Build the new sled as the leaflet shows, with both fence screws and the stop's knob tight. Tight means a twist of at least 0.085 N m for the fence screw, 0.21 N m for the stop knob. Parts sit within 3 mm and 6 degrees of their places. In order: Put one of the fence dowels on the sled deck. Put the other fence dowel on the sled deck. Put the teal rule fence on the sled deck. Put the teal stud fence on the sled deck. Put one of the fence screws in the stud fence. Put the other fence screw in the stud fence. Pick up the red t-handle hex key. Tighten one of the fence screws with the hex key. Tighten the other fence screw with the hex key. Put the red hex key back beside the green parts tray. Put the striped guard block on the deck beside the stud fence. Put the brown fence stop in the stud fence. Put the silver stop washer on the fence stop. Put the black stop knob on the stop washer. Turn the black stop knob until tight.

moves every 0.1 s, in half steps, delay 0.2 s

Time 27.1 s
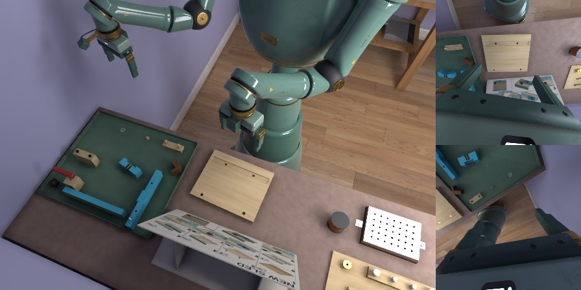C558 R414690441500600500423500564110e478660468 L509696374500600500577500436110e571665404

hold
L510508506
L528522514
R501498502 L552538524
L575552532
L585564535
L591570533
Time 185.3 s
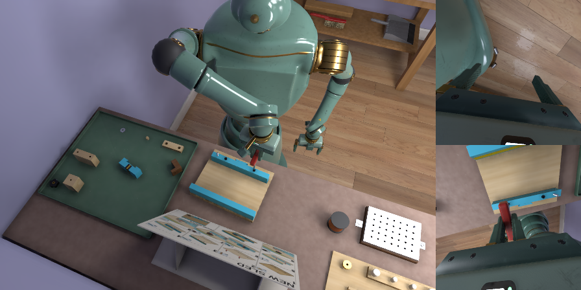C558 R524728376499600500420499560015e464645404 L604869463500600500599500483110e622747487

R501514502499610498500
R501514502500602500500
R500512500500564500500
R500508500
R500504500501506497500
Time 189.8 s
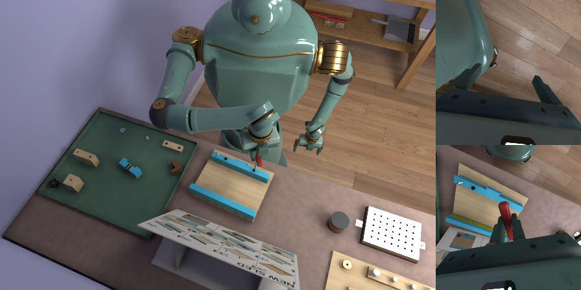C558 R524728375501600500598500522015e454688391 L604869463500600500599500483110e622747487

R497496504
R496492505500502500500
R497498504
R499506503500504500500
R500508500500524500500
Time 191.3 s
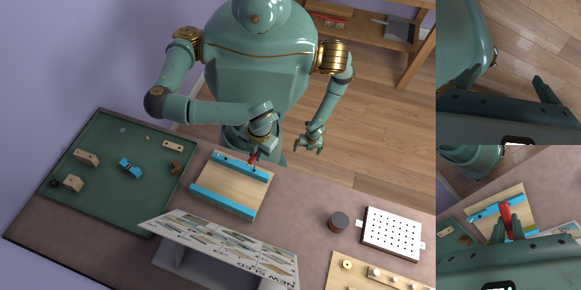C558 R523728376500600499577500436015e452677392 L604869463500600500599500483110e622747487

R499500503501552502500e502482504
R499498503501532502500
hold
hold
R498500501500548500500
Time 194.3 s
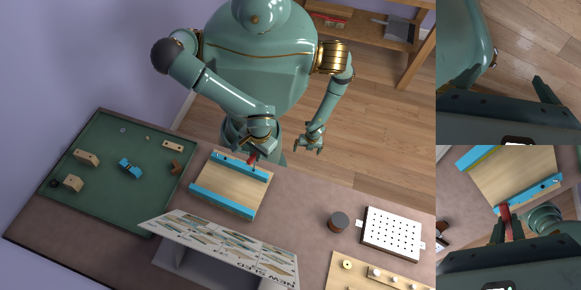C558 R523729376500600500426500568015e463644404 L604869463500600500599500483110e622747487

R501500502502500499500
R501500502502502499500
R501500502502510499500
R501500502502516499500
R501500502502512499500
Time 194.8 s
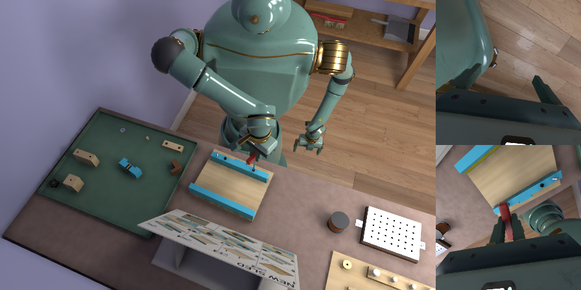C558 R523729376500600500428500570015e463644404 L604869463500600500599500483110e622747487

hold
hold
R501500502502488499500
R501498502502474499500
R501484502501480497500
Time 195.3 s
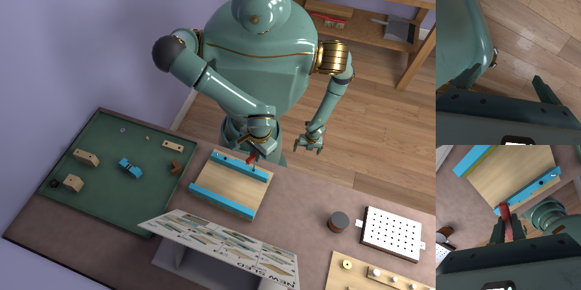C558 R523729376500600501432500573015e464643405 L604869463500600500599500483110e622747487

R496468502499492498500
R471460497500488500500
R437462493500476500500
R404470491500466500500
R384478493501460502500
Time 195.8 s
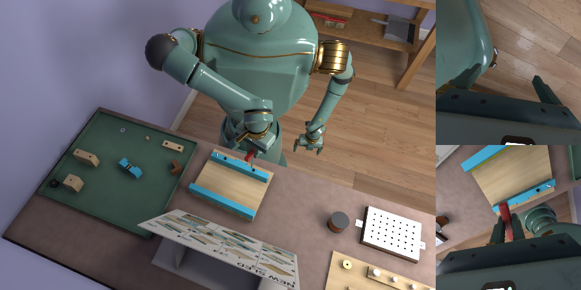C558 R519722376501600501420500560015e459643406 L605869463500600500599500483110e622747487

R376486495501456502500
R375492493501454502500
R377496492501456502500
R378496494501456502500
R375494493499454503500
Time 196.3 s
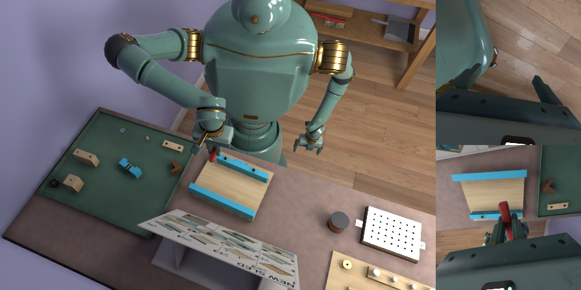C558 R487718374501600501403501524015e430648413 L604869463500600500599500483110e622747487

R372494490499454503500
R370496491501456502500
R370498491501456502500
R373498492499456503500
R374496491499456503500
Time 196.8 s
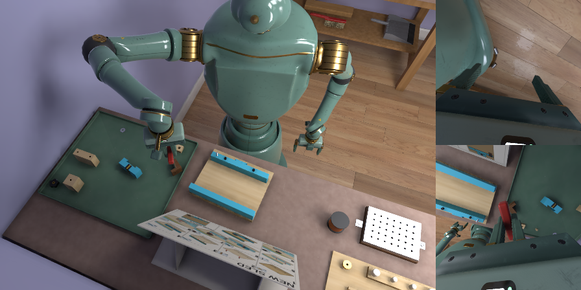C558 R452716373501600501402502481015e408660427 L604869463500600500599500483110e622747487

R376496490499454503500
R376500490501454502500
R373504492501456502500
R371506493499456503500
R373512497499456503500
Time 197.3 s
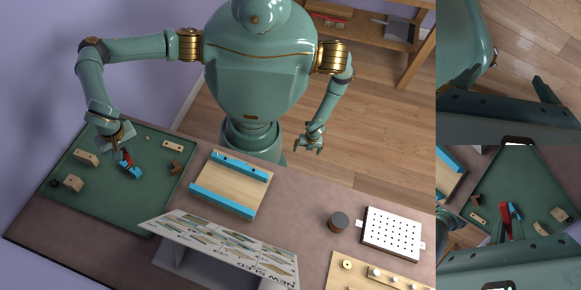C558 R418716371501600501419502442015e397670439 L604869463500600500599500483110e622747487

R377516496498456501500
R380516493498456501500
R380514488499456503500e509510479
R386516487497458504500
R397522490497462504500
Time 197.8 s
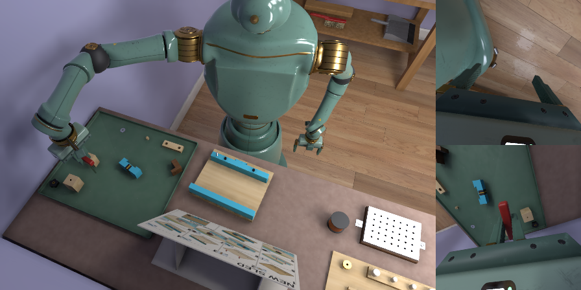C558 R380720370501600501454502411015e396678439 L604868463500600500599500483110e622747487

R424528494499472503500
R454526495499482503500
R478514498
R493502499499498503500
hold
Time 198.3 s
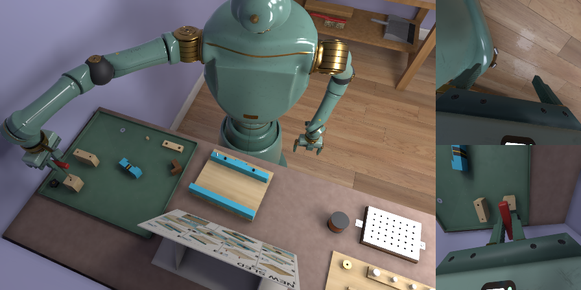C558 R363726369501600501475501403015e399681430 L604869463500600500599500483110e622747487

hold
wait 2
R500500500
R500504500
R499506498
R500506500
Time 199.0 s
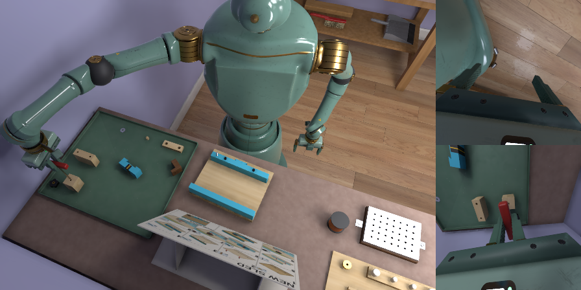C558 R362726368500600501475500403015e400681430 L604869463500600500599500483110e622747487

R502504499
R500504500
hold
R501502502
R501502502
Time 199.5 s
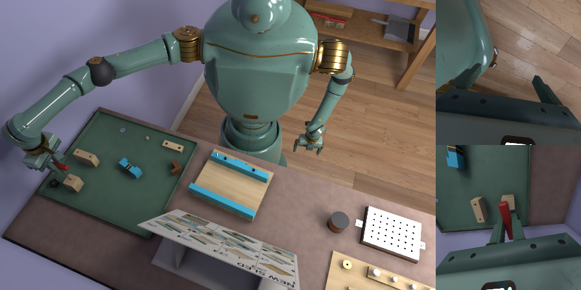C558 R362728368500600501475500403015e400682429 L604869463500600500599500483110e622747487

R500502500
R500504500
R501508502
R501510502
R500510500
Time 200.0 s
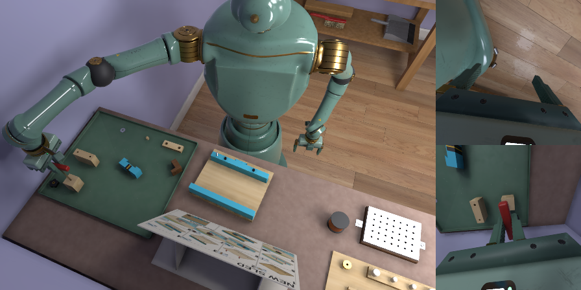C558 R362729368500600501475500403015e400682430 L604869463500600500599500483110e622747487

R500508500
R500508500
R501510502
R501510502
R500510500
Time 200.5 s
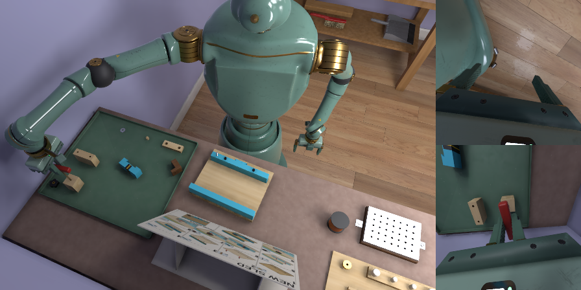C558 R362732368500600501475500403015e399684430 L604869463500600500599500483110e622747487

R500508500
R500508500
R501510502
R501510502
R500510500
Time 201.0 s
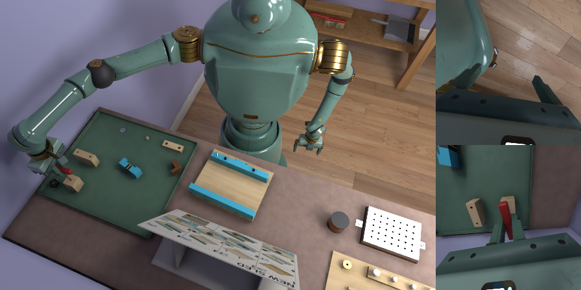C558 R362735368500600501475501403015e399685430 L604869463500600500599500483110e622747487

R500510500
R500508500
R501508502
R501510502
R500510500
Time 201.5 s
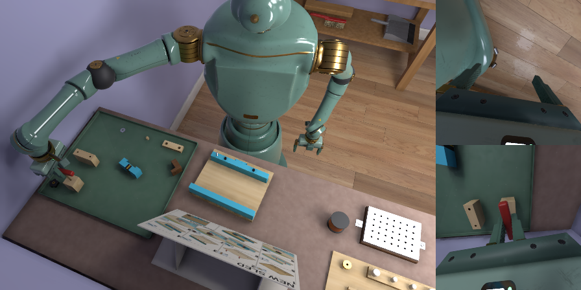C558 R362738368500600501475500403015e399687431 L604869463500600500599500483110e622747487

R500510500
R502506499
hold
hold
R500500500500500500515
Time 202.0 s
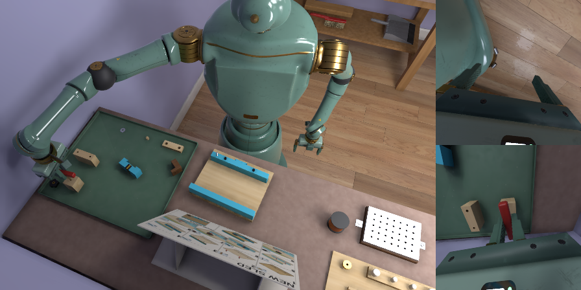C558 R362741368500600501475501403015e399688431 L604869463500600500599500483110e622747487

R501500502500500500513
hold
hold
R500492500
R499480498498500501500
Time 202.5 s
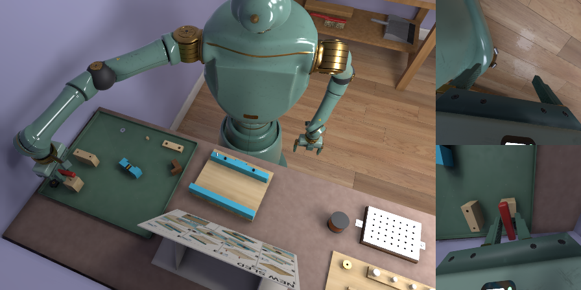C558 R362741368499600501475501403028e398688431 L604869463500600500599500483110e622747487

R499468498
R499458503
R501460502
R501472502
R500484500
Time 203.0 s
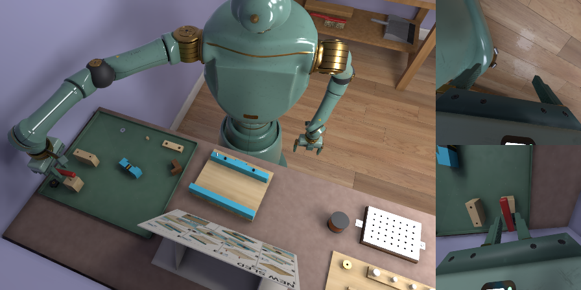C558 R362733368499600500475500403028e399685431 L604869463500600500599500483110e622747487

hold
hold
hold
B500503500
B499510500
B497521500
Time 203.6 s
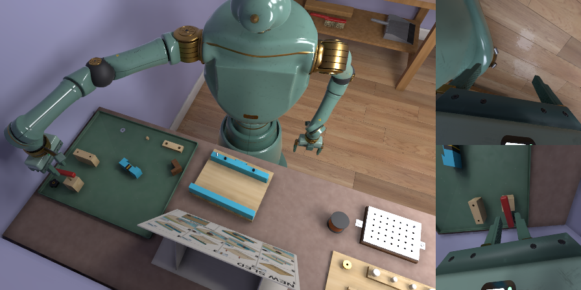C558 R362731368499600500475500403028e399684430 L605868463500600500599500483110e622747487

B495531500
B494540500
B494546500
B494550500
B493552500
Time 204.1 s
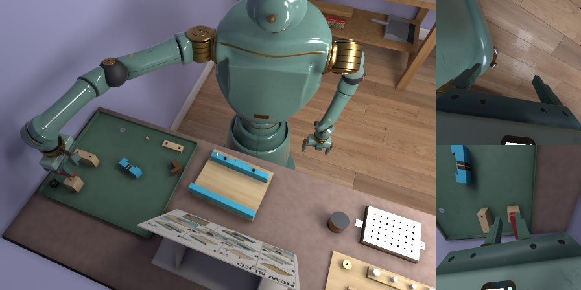C558 R378731368499600500475500403028e418684430 L621868463501600500599499483110e641747486

B493552500
B494548500
B494542500
B495534500
B497524500
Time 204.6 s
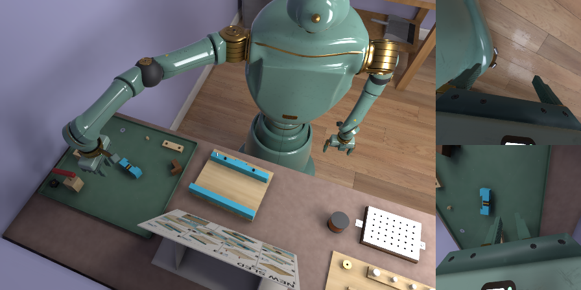C558 R406731367499600500475500403028e445684429 L648869462500600500599500483110e668747485

B498513500
hold
R496502502499500498500
hold
hold
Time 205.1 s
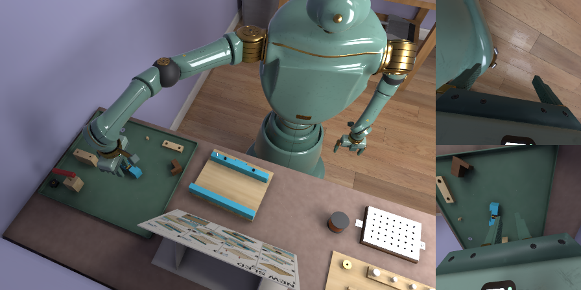C558 R415731366499600500475500403028e452684429 L657869461500600500599500483110e675747485

R500504504500514500540
R497510511502530499540
R496512518502550499540
R495512521500566500539
R495512523500574500500
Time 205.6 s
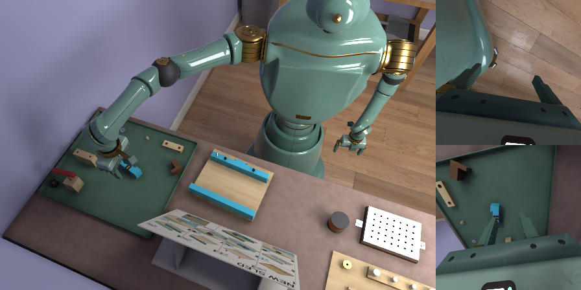C558 R415732368500600500465500406061e451684430 L657869462500600500599500483110e674747485

R497510524500576500500
R496510525500578500500
R493512524500578500500
R493512524499578498500
R493514524499578498500e490494524
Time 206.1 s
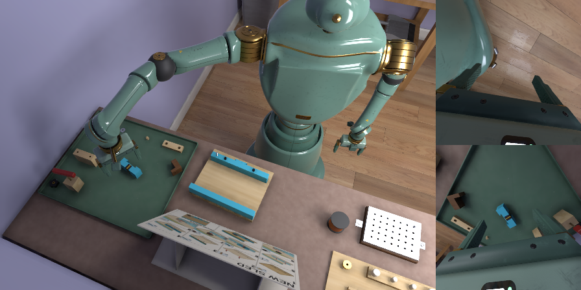C558 R413735374500600500413500451100e447685438 L657869462500600500599500483110e674747485

R495514523500578500500
R498516522500578500500
R496524523500574500500
R495530521500566500500
R499532514500548500500
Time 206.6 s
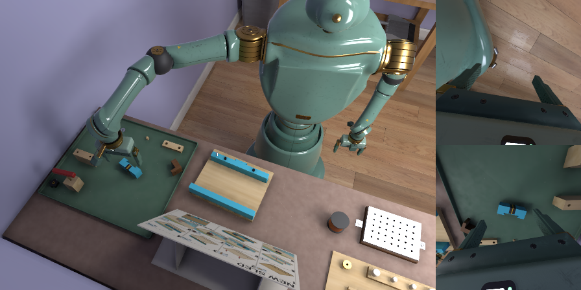C558 R411741381500600500405500531100e445685446 L657869462500600500599500483110e674747485

R500530509500528500500
R500518504500512500500
hold
hold
hold
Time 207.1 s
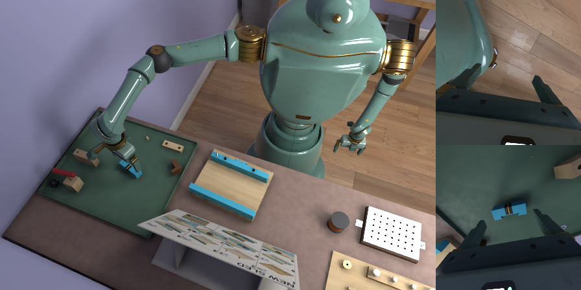C558 R411748384500600500420500560100e444687448 L657869461500600500599500483110e674747485

hold
R496520502
R494542501497500499500
R495544503
R497536504
R499530503
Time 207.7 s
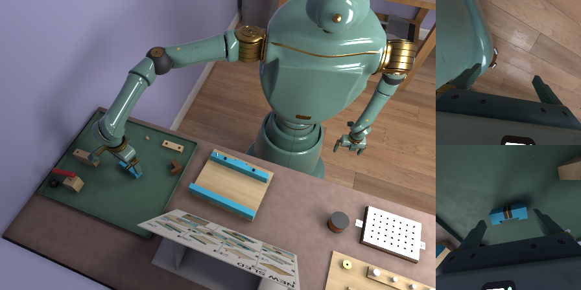C558 R410755384500600499420501560100e444689448 L657869461500600500599500483110e674747485

R500524500
R500514500
hold
hold
R501498502500500500460
